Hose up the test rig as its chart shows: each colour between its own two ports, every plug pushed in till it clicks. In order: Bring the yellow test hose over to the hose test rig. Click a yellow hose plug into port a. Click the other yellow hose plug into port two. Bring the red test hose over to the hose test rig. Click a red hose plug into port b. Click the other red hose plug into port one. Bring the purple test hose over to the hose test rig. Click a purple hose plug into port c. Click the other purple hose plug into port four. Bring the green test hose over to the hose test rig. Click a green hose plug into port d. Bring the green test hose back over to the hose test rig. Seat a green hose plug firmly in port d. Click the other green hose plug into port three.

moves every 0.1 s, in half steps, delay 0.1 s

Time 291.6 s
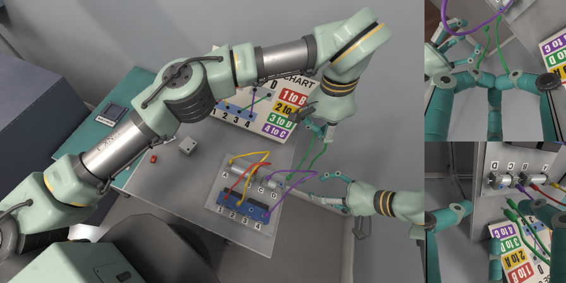C562 R599640284463586536438448559065t500459647i535520647m465520647e599598196 L577595311532594488426533558001t500508633i508497635m492495634e492562308

hold
hold
hold
hold
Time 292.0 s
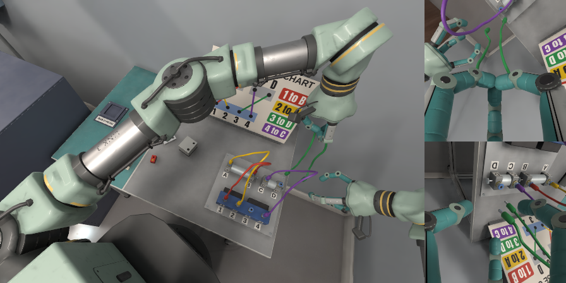C562 R599640284463586536438448559065t500459647i535520647m465520647e599598196 L577595311532594488426533558001t500508633i508497635m492495634e492562308

hold
hold
hold
hold
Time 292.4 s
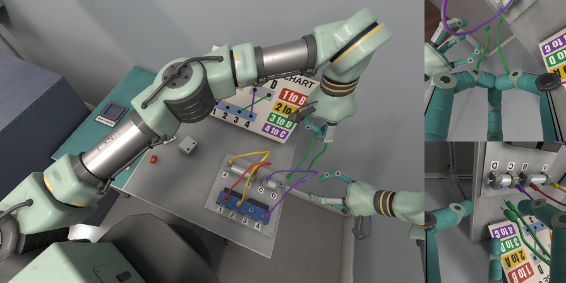C562 R599640284463586536438448559065t500459647i535520647m465520647e599598196 L577595311532594488426533558001t500508633i508497635m492495634e492562308

hold
hold
hold
hold
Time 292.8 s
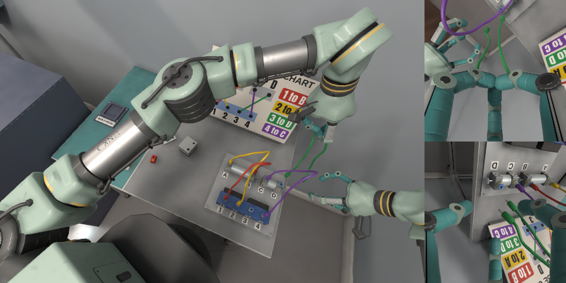C562 R599640284463586536438448559065t500459647i535520647m465520647e599598196 L577595311532594488426533558001t500508633i508497635m492495634e492562308

hold
hold
hold
hold
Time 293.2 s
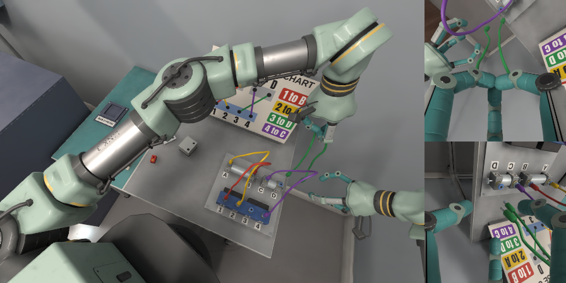C562 R599640284463586536438448559065t500459647i535520647m465520647e599598196 L577595311532594488426533558001t500508633i508497635m492495634e492562308

hold
hold
hold
hold
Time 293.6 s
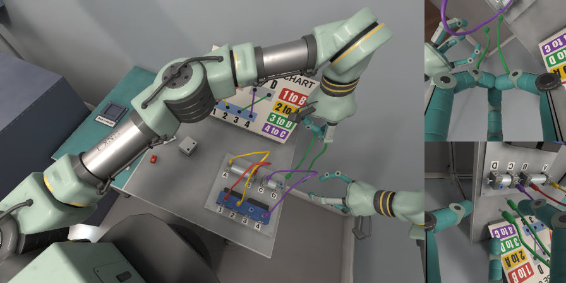C562 R599640284463586536438448559065t500459647i535520647m465520647e599598196 L577595311532594488426533558001t500508633i508497635m492495634e492562308

hold
hold
hold
hold
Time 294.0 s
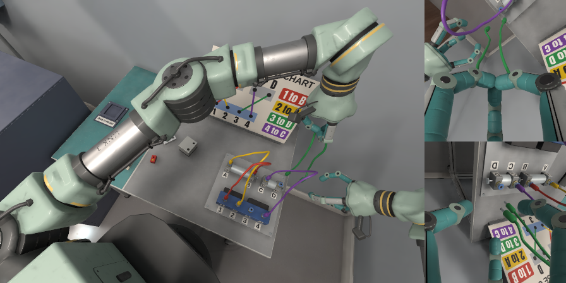C562 R599640284463586536438448559065t500459647i535520647m465520647e599598196 L577595311532594488426533558001t500508633i508497635m492495634e492562308

hold
hold
hold
hold
